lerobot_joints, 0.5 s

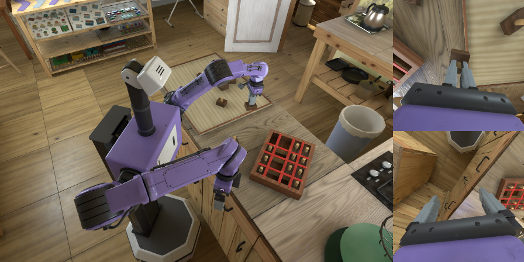R joints 170 31 41 106 4 -107 77, 392 -161 337, 0 0 -100, 0 100 0, 94. L joints 141 -3 -54 100 58 -73 -17, 412 525 150, 0 0 -100, -47 88 0, 14. Torso joints 759. Base. Camera 424 -542 1067, -20 63 -75, 96 30 0
{"right_j1.pos": 170.1, "right_j2.pos": 30.9, "right_j3.pos": 41.1, "right_j4.pos": 105.6, "right_j5.pos": 4.3, "right_j6.pos": -106.8, "right_j7.pos": 76.9, "right_grip.pos": 100, "left_j1.pos": 140.7, "left_j2.pos": -3.3, "left_j3.pos": -53.9, "left_j4.pos": 99.9, "left_j5.pos": 57.6, "left_j6.pos": -73.4, "left_j7.pos": -16.7, "left_grip.pos": 15, "t1.pos": 759.2, "forward.pos": 0.0, "left.pos": 0.0, "turn_left.pos": 0.0}

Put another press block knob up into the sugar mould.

{"right_j1.pos": 170.1, "right_j2.pos": 30.9, "right_j3.pos": 41.1, "right_j4.pos": 105.6, "right_j5.pos": 4.3, "right_j6.pos": -106.8, "right_j7.pos": 76.9, "right_grip.pos": 100, "left_j1.pos": 139.0, "left_j2.pos": -11.8, "left_j3.pos": -42.0, "left_j4.pos": 93.4, "left_j5.pos": 59.6, "left_j6.pos": -76.7, "left_j7.pos": -15.1, "left_grip.pos": 9, "t1.pos": 759.1, "forward.pos": 0.0, "left.pos": 0.0, "turn_left.pos": 0.0}
